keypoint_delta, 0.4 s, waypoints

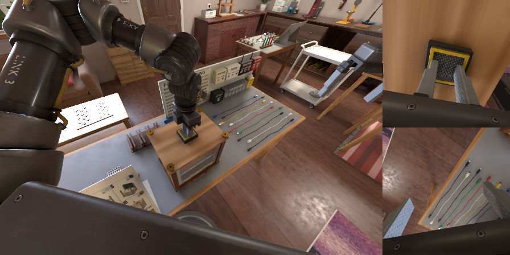R 449 221 309, 0 100 0, -98 0 21, 110. L -18 403 319, 0 100 0, 55 0 -83, 27. Base. Head 12 50. Camera 1453, 0 77 64, 100 0 0

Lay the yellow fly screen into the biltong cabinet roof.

R500500500 L500511501503500495498500503 B500500500
